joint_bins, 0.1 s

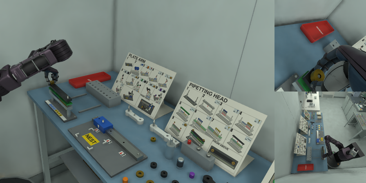R joints 126 37 -120 138 66 -71 106, 415 -76 142, 0 0 -100, 100 -1 0, 19, tips 11 23 104, 19 53 105, 4 55 106, -8 34 48, -18 34 43. Torso joints 621. Base. Camera -433 -1224 800, 75 48 -45, 56 -82 7

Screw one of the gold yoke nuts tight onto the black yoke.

134 119 120 126 134 129 145 11 128 128 128 128 128 128 128 128 128 127 129 127 128 128 128 129 128 128 128
